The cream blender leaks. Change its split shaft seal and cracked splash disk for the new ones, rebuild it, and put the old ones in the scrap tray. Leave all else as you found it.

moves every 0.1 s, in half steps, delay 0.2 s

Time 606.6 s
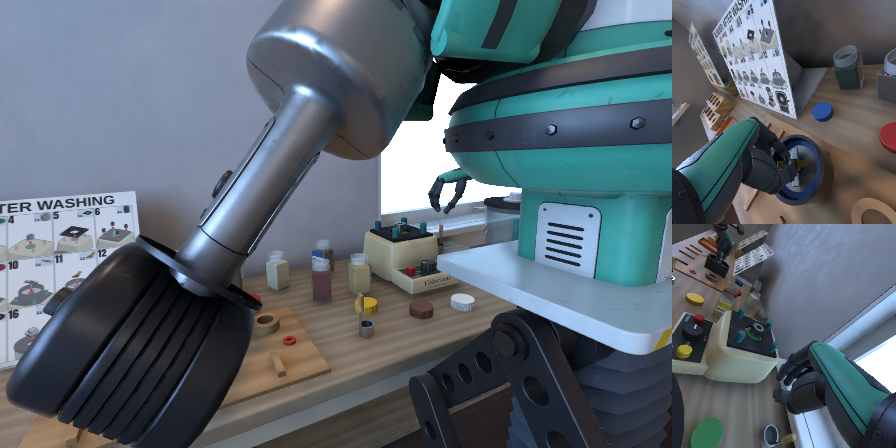C513 R573546486474596502404474506010t515535624i521559625m504560625r488560622l473562609e633452429 L434565380499600500600501490007t516471624i516443626m507455563r490457556l478458551e469526293

Lt500502500i499497500
L498500499t500506500i499491500m500502503r500500503l501502502
Lt500504500m500502505r500501504l500501503
Lt500501500m500501507r500502507l501502506
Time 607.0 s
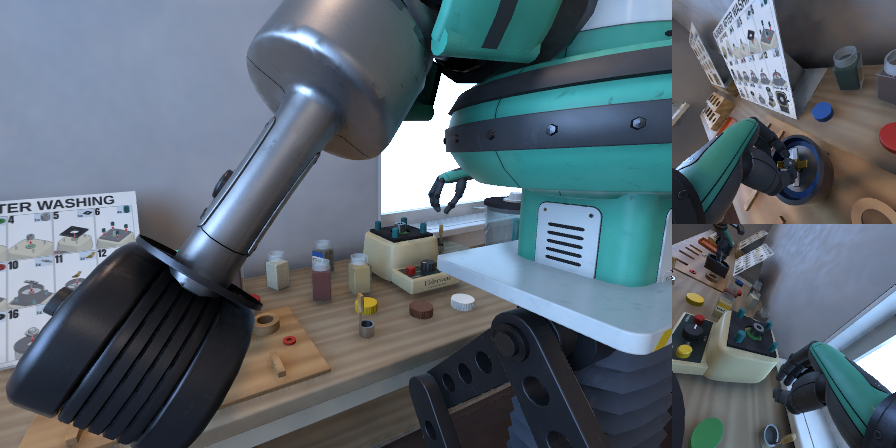C513 R573546486474596502404474506010t515535624i521559625m504560625r488560622l473562609e633452429 L434565380499600500600501490012t516474624i516438626m507456564r490458557l478459551e469526293

Lt500498500l500501504
Lr500499503
Lm499500502r500500502l500500502
L500500500500504500500m499500502r500500502
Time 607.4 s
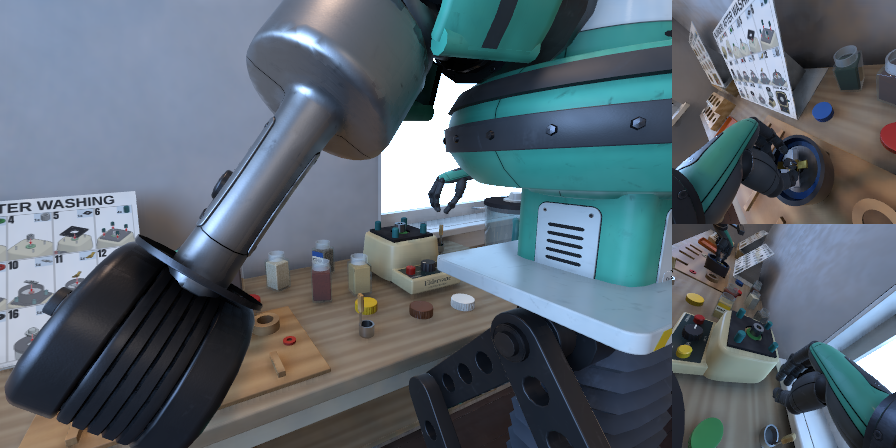C513 R573546486474596502404474506010t515535624i521559625m504560625r488560622l473562609e633452429 L434565380499600500600501490015t516474624i515433626m507457571r490459563l478460557e469526293

L502498501500510500500m500500502
L501498498500518500500t499500500m500500502r500501501l501500501
L501498498500530500500
L500500500500538500500m500499502
L502498501500544500500m500499501l500500501
